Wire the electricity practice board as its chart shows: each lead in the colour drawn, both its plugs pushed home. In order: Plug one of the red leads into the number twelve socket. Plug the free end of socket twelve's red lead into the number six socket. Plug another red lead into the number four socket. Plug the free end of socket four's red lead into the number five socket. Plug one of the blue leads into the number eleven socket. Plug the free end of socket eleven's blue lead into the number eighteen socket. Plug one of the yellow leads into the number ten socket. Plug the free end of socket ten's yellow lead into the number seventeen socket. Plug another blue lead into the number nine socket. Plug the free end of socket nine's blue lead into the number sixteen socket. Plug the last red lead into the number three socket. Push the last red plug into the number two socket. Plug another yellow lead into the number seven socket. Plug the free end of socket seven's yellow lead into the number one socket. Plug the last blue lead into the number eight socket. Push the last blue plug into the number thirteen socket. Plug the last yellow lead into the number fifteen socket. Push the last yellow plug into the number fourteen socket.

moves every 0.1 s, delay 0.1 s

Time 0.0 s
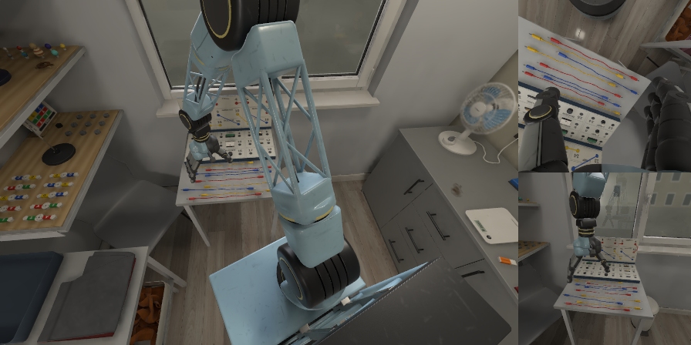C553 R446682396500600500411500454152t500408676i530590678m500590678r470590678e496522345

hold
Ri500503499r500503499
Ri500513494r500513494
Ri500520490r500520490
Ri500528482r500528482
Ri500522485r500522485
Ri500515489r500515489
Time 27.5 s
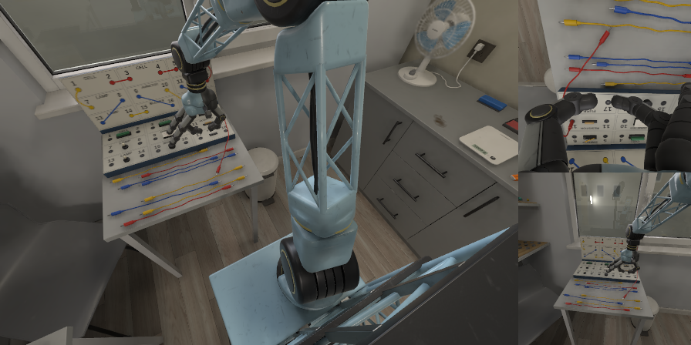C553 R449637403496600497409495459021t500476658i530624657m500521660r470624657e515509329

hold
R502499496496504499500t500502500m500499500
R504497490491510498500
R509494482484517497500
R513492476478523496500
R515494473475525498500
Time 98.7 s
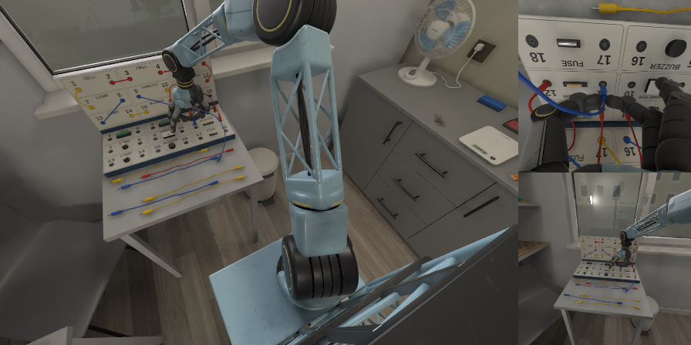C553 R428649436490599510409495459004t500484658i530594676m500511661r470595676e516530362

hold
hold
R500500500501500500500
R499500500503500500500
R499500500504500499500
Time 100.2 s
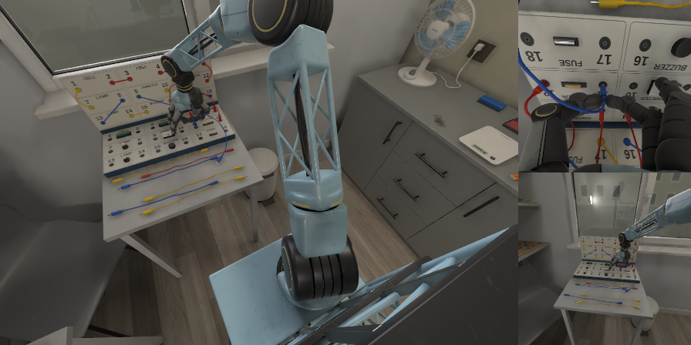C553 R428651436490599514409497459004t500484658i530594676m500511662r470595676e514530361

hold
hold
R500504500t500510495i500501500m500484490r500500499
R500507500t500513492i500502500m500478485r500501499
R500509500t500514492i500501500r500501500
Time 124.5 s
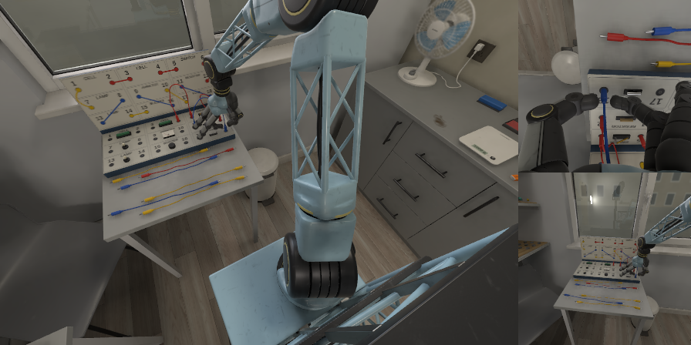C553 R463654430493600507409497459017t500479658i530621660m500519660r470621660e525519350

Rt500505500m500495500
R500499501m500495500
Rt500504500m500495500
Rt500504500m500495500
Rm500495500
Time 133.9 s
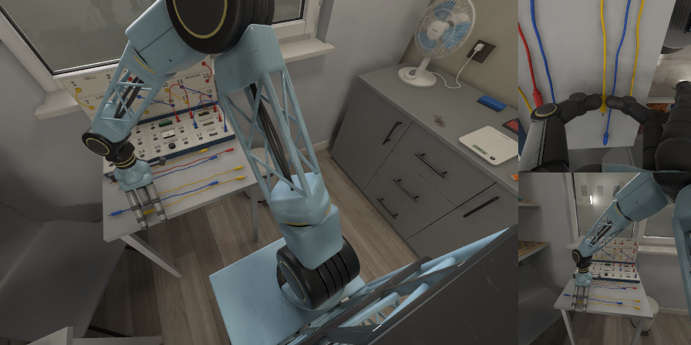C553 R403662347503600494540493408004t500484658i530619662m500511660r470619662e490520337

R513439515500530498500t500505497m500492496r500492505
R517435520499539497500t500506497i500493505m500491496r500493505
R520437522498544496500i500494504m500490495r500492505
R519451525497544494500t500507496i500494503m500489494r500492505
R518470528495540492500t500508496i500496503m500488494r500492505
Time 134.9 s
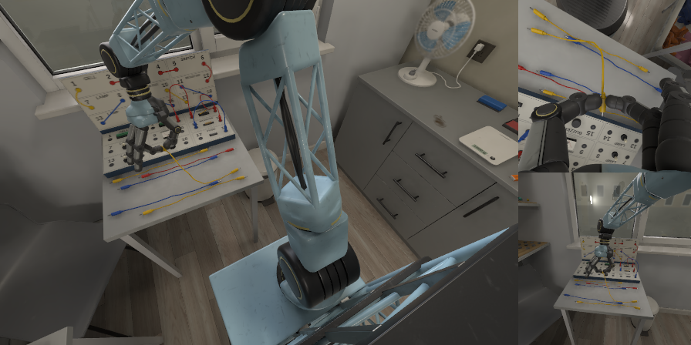C553 R421632374510595471428486431004t500484659i530601674m500511660r470600674e500516335

R513542538485515494500i500497501e466538536
R511540535485512494500i500497501r500497501e467542536
R509538530487508496500i500496501r500498501e477542537
R507532521491504498500
R505521510495502499500
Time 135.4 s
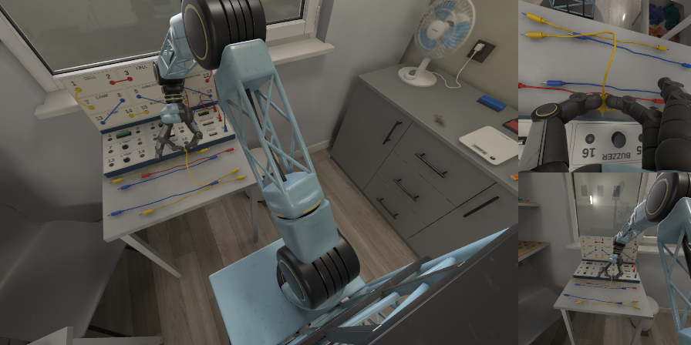C553 R428654394509581443412480457004t500484659i530597675m500511660r470596676e484537357

R501510502
R500503500
hold
hold
hold
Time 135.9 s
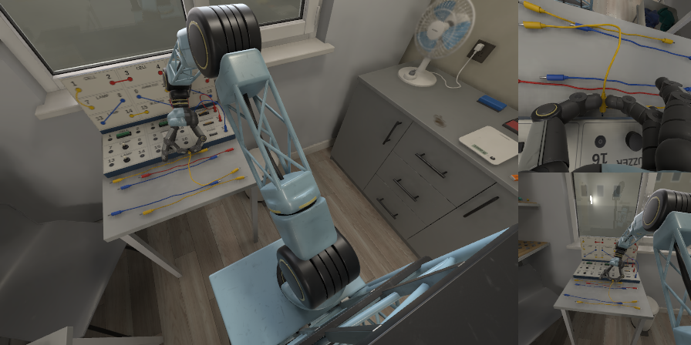C553 R428660396509579439411479460004t500484659i530594676m500511660r470595676e483543362

hold
R500499501501500500500
R500497503503500500500
R499493506507501501500
R498489507512502503500
R498489507519504505500e519468475
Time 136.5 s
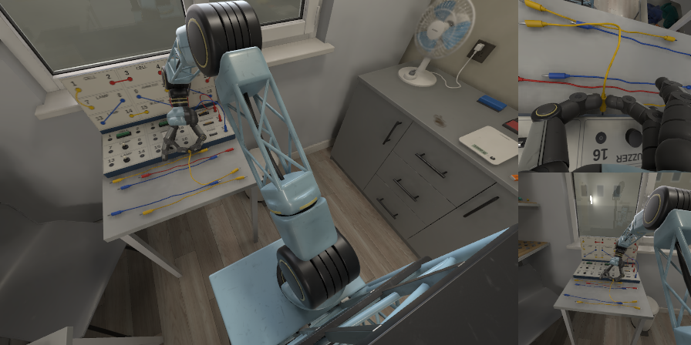C553 R428658397508582443411481459004t500484659i530594676m500511660r470595676e484540360

R498490506526505506500e530460470
R498491505530504507500e529458462
R497493505531503507500
R496494505530503507500
R497491506524502506500
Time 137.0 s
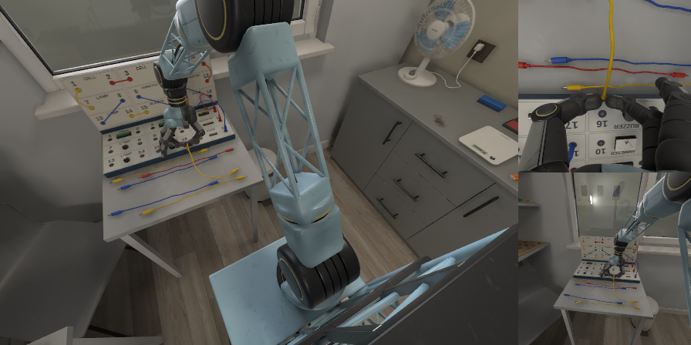C553 R427654402496599485409490459004t500484659i530594676m500511660r470595676e495521343

R497487507517501504500
R495484512
R490485520
R485490535
R480496544
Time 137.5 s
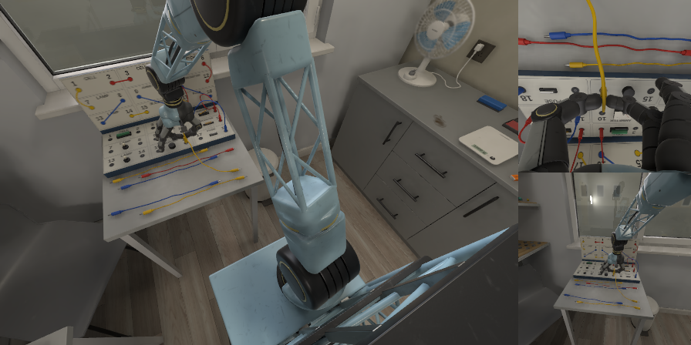C553 R423647409489599510409494459004t500484658i530594676m500511660r470595676e496515332

R479501545
R483504537
R490506522
R496505509
hold
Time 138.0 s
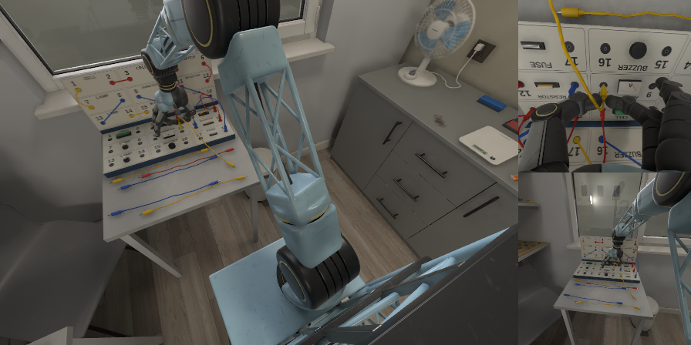C553 R414648428490599509409495459004t500484659i530594676m500511660r470595676e489525345

R500500500
hold
hold
hold
hold
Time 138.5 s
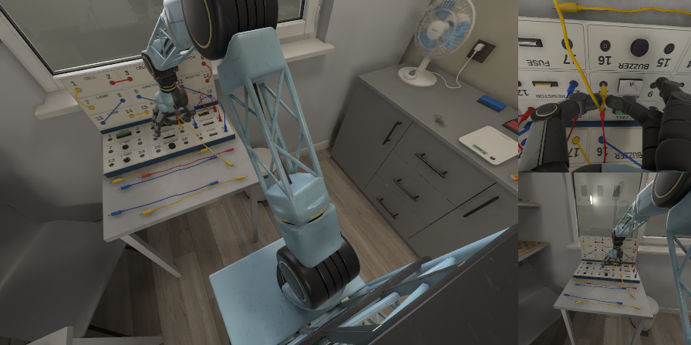C553 R414649429490599510409495459004t500484659i530594676m500511660r470595676e489526346

hold
hold
hold
R500502500503500500500
R499504501506500501500
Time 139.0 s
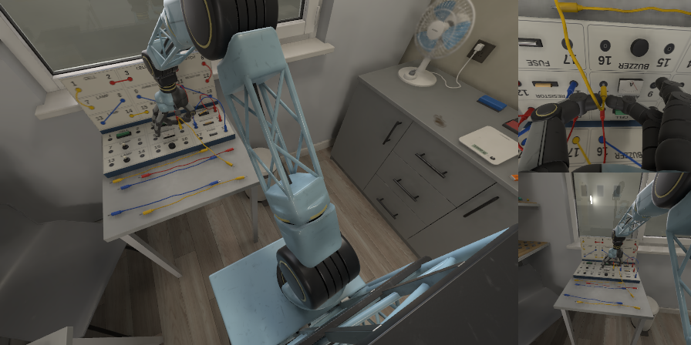C553 R414649429490599510409495459004t500484659i530594676m500511660r470595676e489525345

R498504500506500501500
R499503500
R500503500
R500503502
R500503502
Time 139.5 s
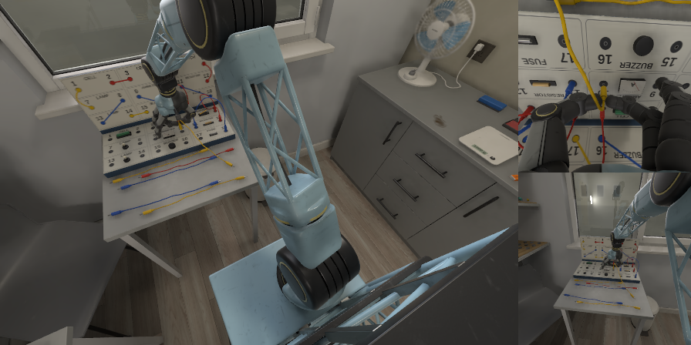C553 R414650429489598517409497459004t500484659i530594676m500511660r470595676e488524343

R500504501
R500504500
R500504500
hold
R500502500
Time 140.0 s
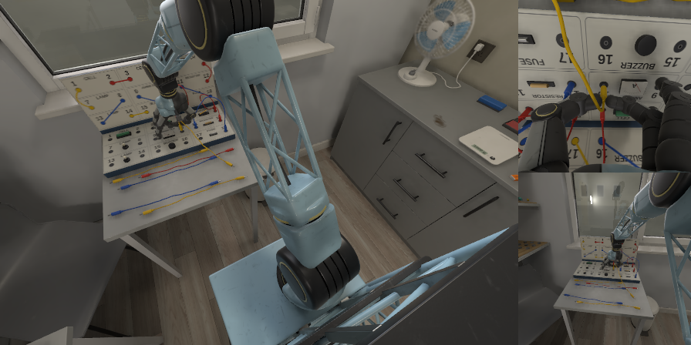C553 R413652430489598517409497459004t500484658i530594676m500511660r470595676e487525344

hold
hold
hold
R499503500t500510494i500501500m500485491
R499506500t500513492m500480487r500501499
R500509500t500514492m500479487
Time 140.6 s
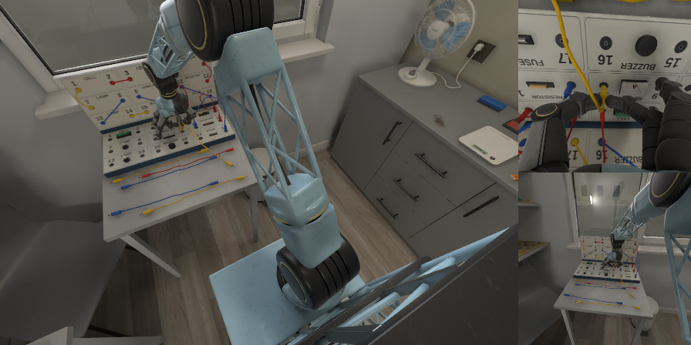C553 R413653429489598517409497459004t500484658i530595676m500511660r470595676e487525344

R500511500r500500499
R500512500
R500511500
R500510500
R500510500
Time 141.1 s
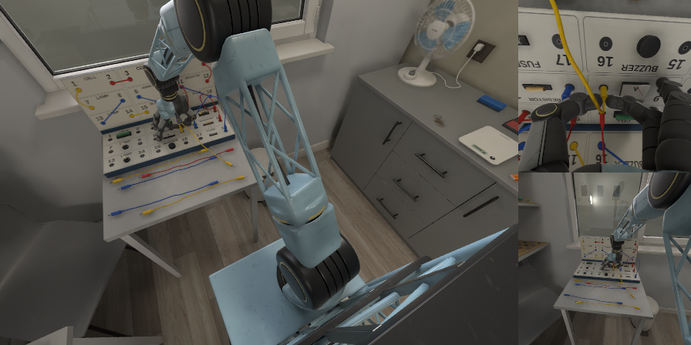C553 R413655430489598517409497459004t500484658i530595676m500512660r470595675e486526345

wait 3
R500508500t500512493i500502499m500481488r500503500
R500506500t500505496i500513493m500492494r500514493
R500503500t500496500i500520488m500505499r500523486
R500497500t500492501i500525484m500509500r500521487
R501486499t500491501i500519487m500511501r500518487
R503473498500500501500m500507501r500510492
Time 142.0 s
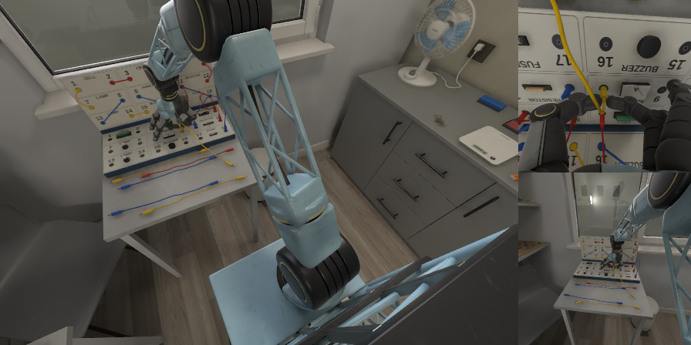C553 R413654429489598517409497459009t500482658i530613666m500514659r470615665e487526345

R506457496t500497500
R512447493498500501500i500501499r500504496
R525449488496500500500t500501500i500502498
R539461484495500498500
R551479478493500497500
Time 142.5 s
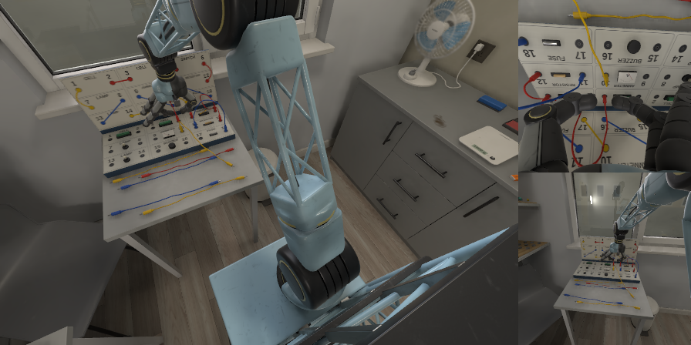C553 R419632426488598515409495459022t500476658i530623659m500521660r470621660e497517336

R558494473492499497500r500503497
R562503472491499496500
R561504473492500496500
R549504477493500497500
R536503483494500497500r500503497
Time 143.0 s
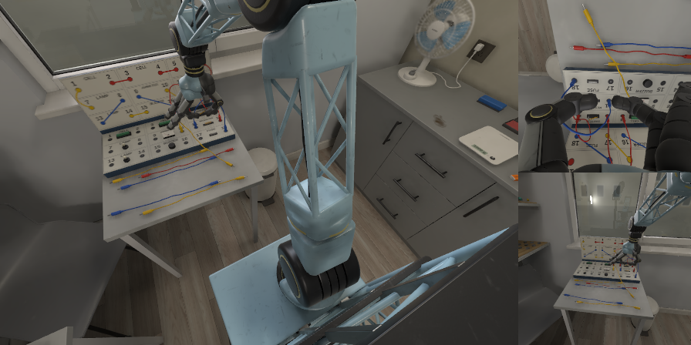C553 R449628413492600503409494458021t500477658i530623659m500521660r470621661e512507324

R519502492
hold
Rr500503497
R500501500
Rr500503497
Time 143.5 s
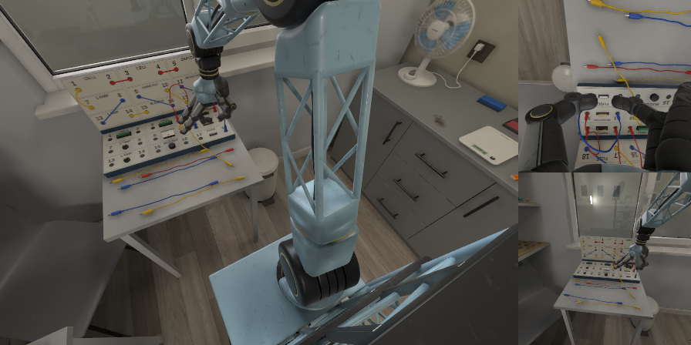C553 R459628408495600498409494459021t500477658i530623659m500521660r470619662e515506321

Rr500503497
Rr500503497
Rr500503497
R500500499499499500500t500501500i500502498m500499500r500508493
R502501495495495498500t500502499i500501499m500498499r500508493
R504502489490488495500t500501500i500502498m500499500r500508493
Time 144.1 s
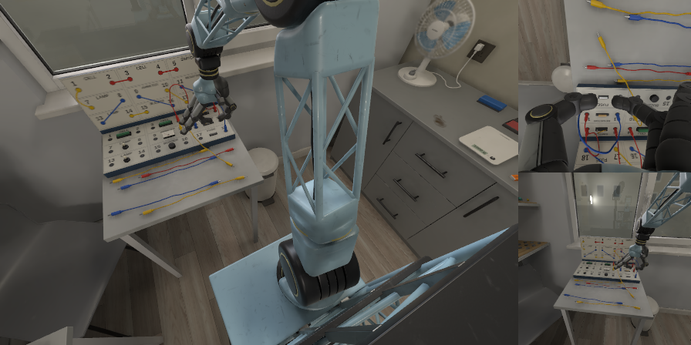C553 R459628408495600496410494457021t500477658i530622659m500521660r470618663e515506322

R508506479482478490500t500501499i500502498m500498499e486512524
R512509470476471485500t500503499i500499500m500496499r500501499
R512520469476471483500t500501500i500504496m500500501r500505496
R511532473481475484500t500500501m500501501
R507546481489484489500t500499501i500505496r500505496
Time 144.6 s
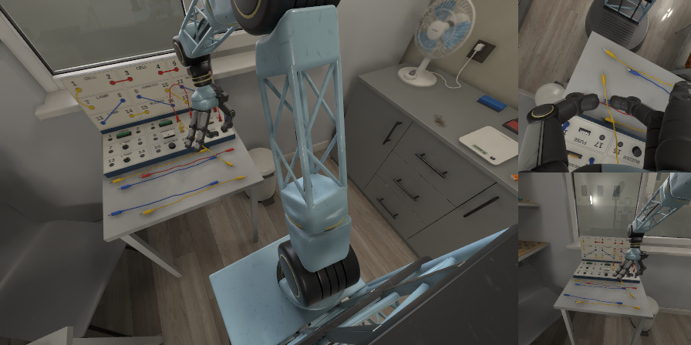C553 R465635394525591467435491425016t500479657i530619662m500518660r470620661e508513334

R504553488495492494500i500505496r500504496
R503545493498496497500i500504496r500502498
R501530495i500502498
R500514497i500502498
Ri500504497
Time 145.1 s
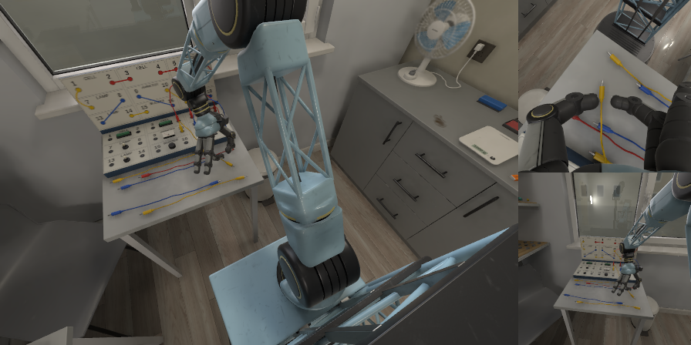C553 R467656389537586464443491418018t500478658i530622659m500520660r470624657e499522346

hold
Ri500502498
hold
hold
R500507501
R500515501
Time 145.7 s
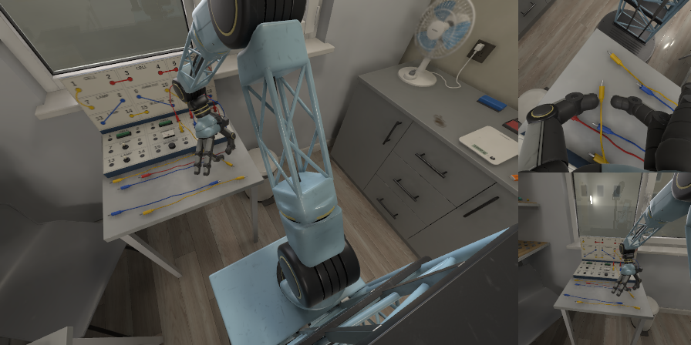C553 R467657389537586465444491418018t500478658i530625657m500520660r470625657e499522346

R500522500
R500523499
R500518499
R500511500501501501500
R500505500
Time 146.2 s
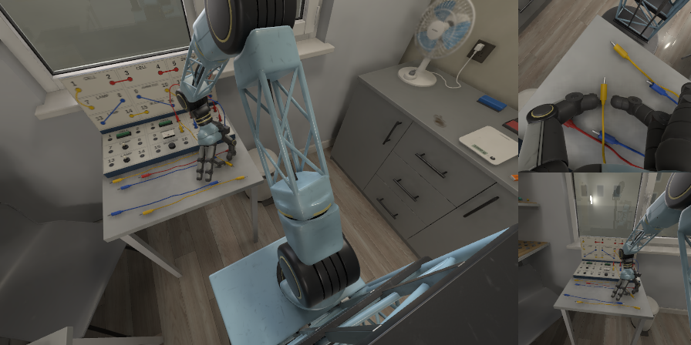C553 R467667389537586464443491418018t500478658i530625657m500520660r470625657e496527351

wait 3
Rt500499501
Rt500498501
hold
hold
Rt500502501m500497500
Rt500504501m500495500
hold
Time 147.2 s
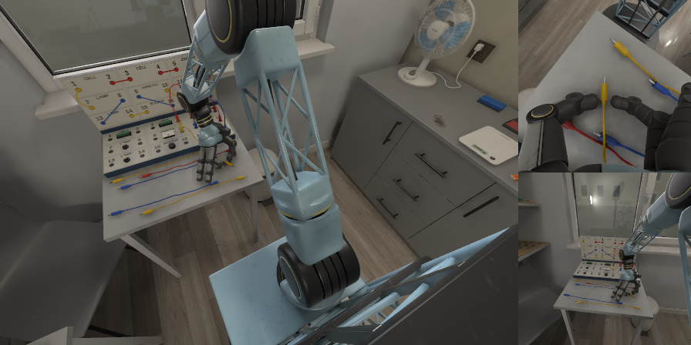C553 R467668389536586465443491418016t500479657i530625657m500519660r470625657e496527351

Rt500504500m500495500
Rt500503500m500495500
Rt500503500m500495500
Rt500503501m500495500
Rt500499500m500499499
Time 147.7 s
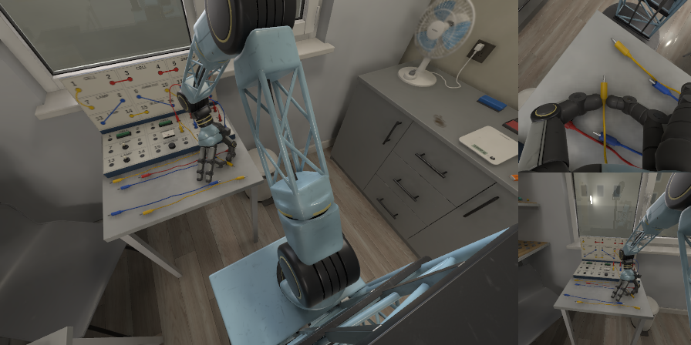C553 R467668389536586465443491418005t500484658i530625657m500512660r470625657e496527351

Rt500502498i500497503m500495496r500497502
Rt500505496i500493506m500490493r500493506
Rt500507496i500493506m500487493r500493506
Ri500493506m500488493r500492506
Rt500508496i500492506m500487493r500492506
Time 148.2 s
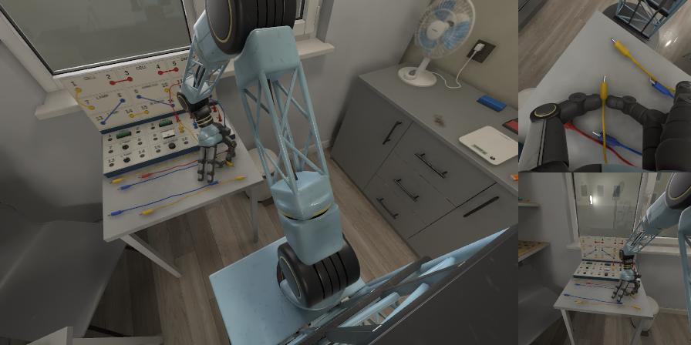C553 R467668389536586465443491418005t500483657i530619662m500511660r470620661e496527351

Ri500492506r500492506
Ri500492506r500492506
Ri500492505
hold
Ri500497502r500492506
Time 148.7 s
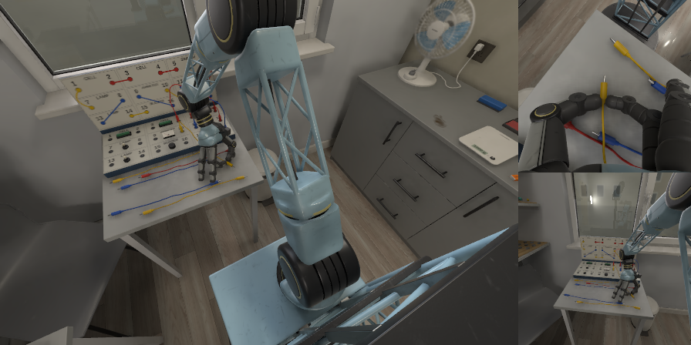C553 R467668389535586464443490419004t500483658i530607670m500511660r470617663e497527352

R501499500i500496502
R501495500
R498485502503502501500i500498501r500492505
R493471505506504505500i500497501r500492505
R486463513511509511500t500506497i500496502m500491495r500492505
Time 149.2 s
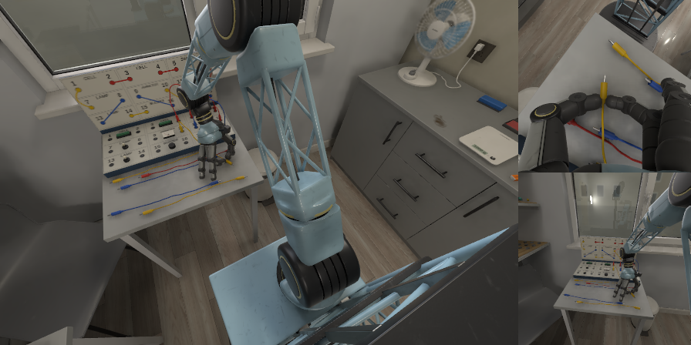C553 R466663390533588466441491419004t500483658i530603673m500511660r470609669e498525350

R477464524517516519500t500504498m500494497r500492505
R471471532522519523500i500496502m500493497r500492505
R469478534525519522500t500505497m500492496r500494503
R468484533526519520500t500507496m500490494
R469488531526518518500t500508496i500498500m500489494
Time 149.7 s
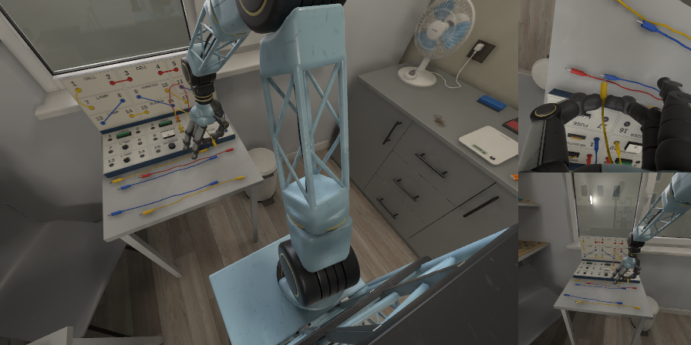C553 R451648405495600497422494437004t500483658i530597676m500511660r470599675e509512333

R472491529525516516500t500508495m500488493r500498501
R475497525523513513500i500498500r500497501
R479504520519509510500t500509495m500486493
R483509515515507507500e481503496
R489510511510504505500e482504499
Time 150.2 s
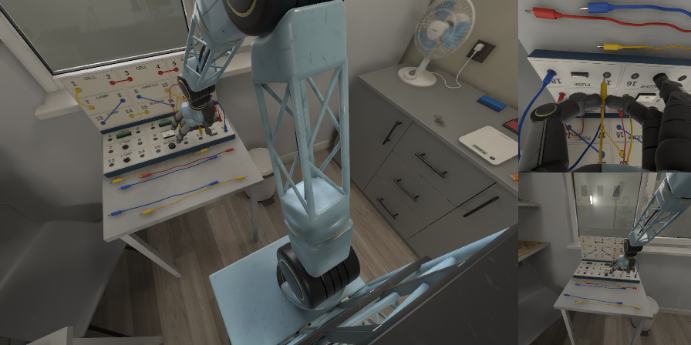C553 R438646419476589538410495456004t500484658i530594676m500511660r470595676e506508323

R493509507506502503500e483504498
R497505503504501502500
Rt500508496m500488493r500499500
Rt500507496i500500501m500489493
R500500500t500505497i500499501m500493496
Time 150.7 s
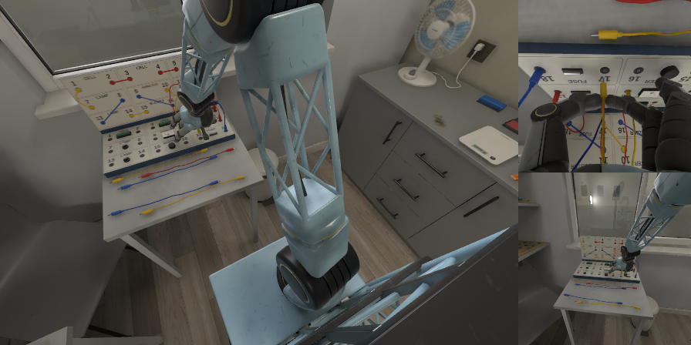C553 R435649422474585546409494459004t500484658i530594676m500511661r470594676e500509322

hold
Ri500499500
hold
hold
R500500502493500496500e504503510
R498499503487499492500
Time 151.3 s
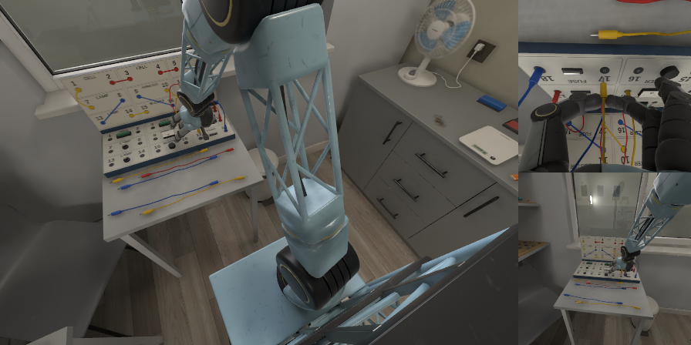C553 R435649422474585546409494459004t500484658i530593677m500511661r470594676e500509322

R497499504482499491500i500501500r500501500
R496499503480499490500t500506497m500491495
R497499502483499492500t500507496m500489493
R497499501491500496500t500508496m500488493
R499499500497500499500t500507496m500489493
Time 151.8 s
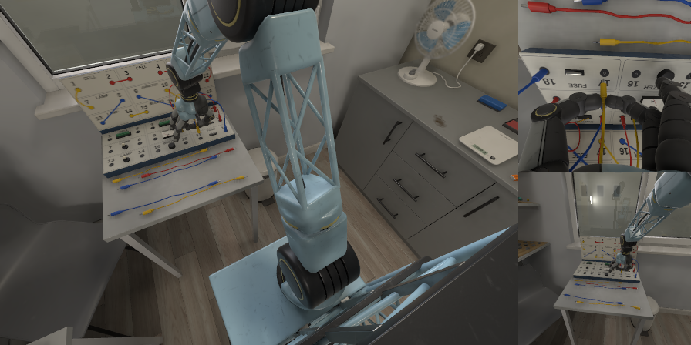C553 R434649422488597519409497459004t500484658i530595676m500511661r470595676e501515335

R500500500t500506496m500490494r500499500
Rt500504498i500499500m500493496
hold
hold
Ri500501500
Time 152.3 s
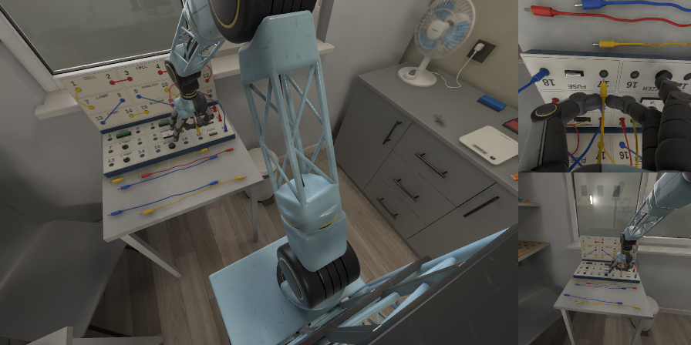C553 R434648423489598516409497459004t500484658i530594677m500511661r470594676e500516336

hold
hold
R501503499
R502506498
R501506498
R501504499
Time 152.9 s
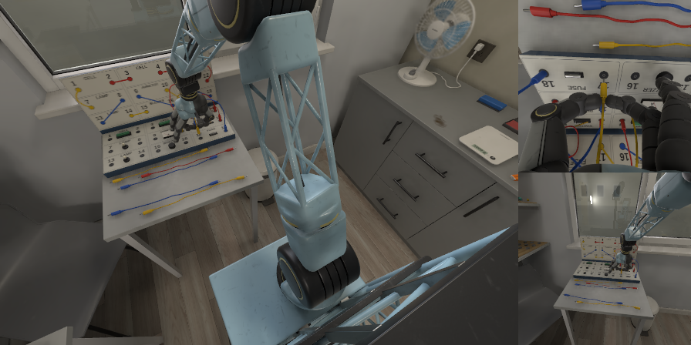C553 R434650422489598517409497459004t500484658i530595676m500511661r470594676e500516336

hold
hold
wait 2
R500501500t500505497m500493495r500501500
R500502500
R500502500
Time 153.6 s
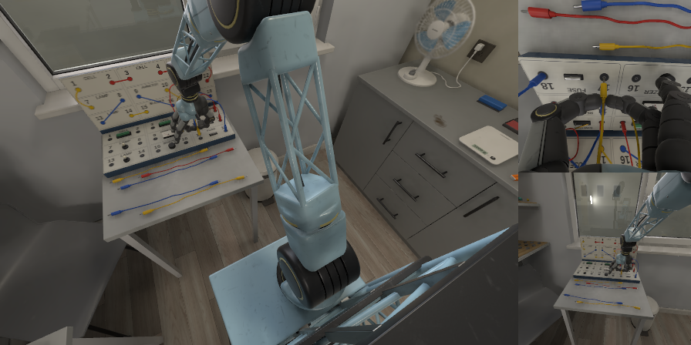C553 R434651422489598517409497459004t500484658i530595676m500511661r470594676e500516337

R500502499
R500502499
R500502499
R501502499
R501502498t500506497m500491495
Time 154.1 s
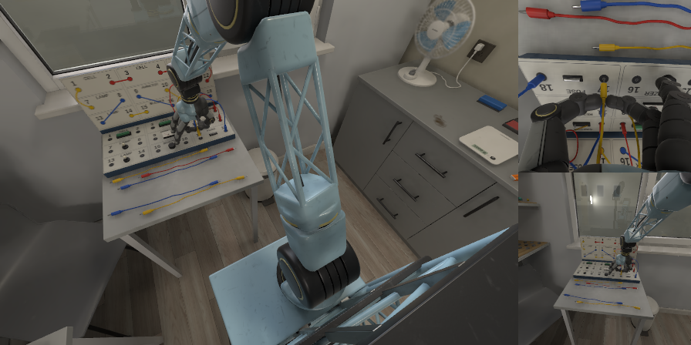C553 R434652422489598517409497459004t500484658i530595676m500511660r470595676e500516337

Rt500507496m500489494
R501502498t500508496m500488494
R501502498t500509495m500486493
R501502497m500485492
R501502497t500510494m500484491
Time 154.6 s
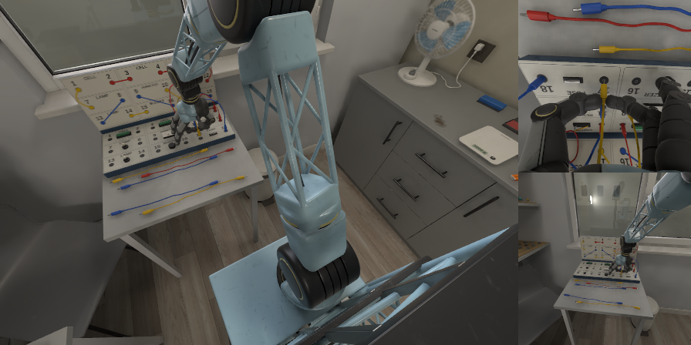C553 R435652421489598517409497459004t500484658i530595676m500511660r470595676e500516337

R501502497
R501502497
R502502496
R502502496
R501502496
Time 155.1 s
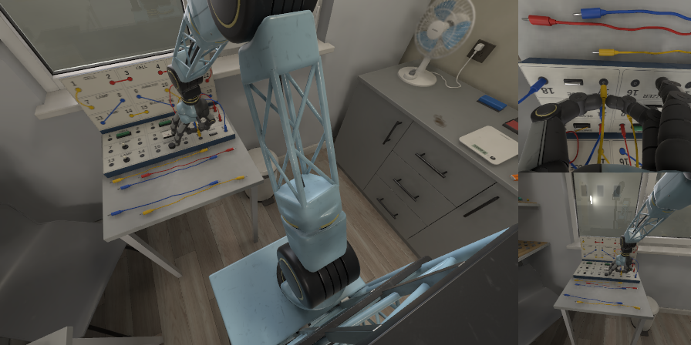C553 R436652419489598517409497459004t500484658i530595676m500511660r470595676e501515335

R501502497
R501502497
R501502498
hold
hold
